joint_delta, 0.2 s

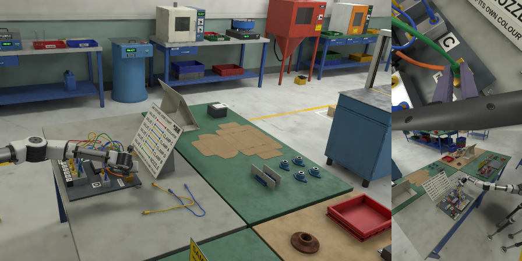R joints -35 83 101 48 -45 -79 -98, 948 275 78, 21 69 -70, 96 -29 0, 13. Torso joints 684. Base. Camera 691 -1183 1003, 35 83 -43, 93 -36 5

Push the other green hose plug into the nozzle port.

R502503528508510504472487 T501 B500500500
